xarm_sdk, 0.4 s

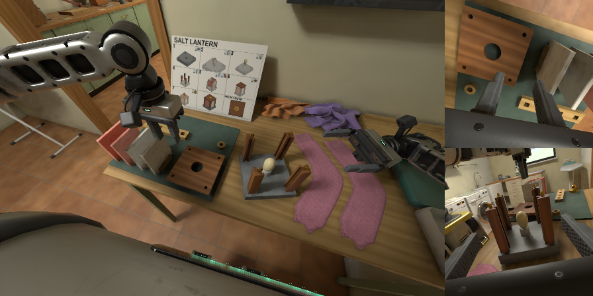R 437 -236 142, -28 96 -1, 96 28 0, 110. L 341 227 175, 0 -1 -100, 2 100 -1, 40. Base. Head 14 52. Camera 113 18 472, 60 15 -79, 24 -97 0
right.set_servo_cartesian([437.3, -236.3, 141.8, -176.5, -89.6, 103.0])
right.set_gripper_position(850)
left.set_servo_cartesian([340.5, 227.3, 175.0, -179.5, 0.0, 178.9])
left.set_gripper_position(312)
base.move(0.0, 0.0, 0.0)
head.move(14.1, 51.9)

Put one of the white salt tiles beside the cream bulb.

right.set_servo_cartesian([437.2, -236.2, 141.9, -178.4, -89.6, 104.9])
left.set_servo_cartesian([346.8, 291.1, 158.0, -180.0, 0.0, 174.3])
base.move(-0.1, 0.0, 0.0)
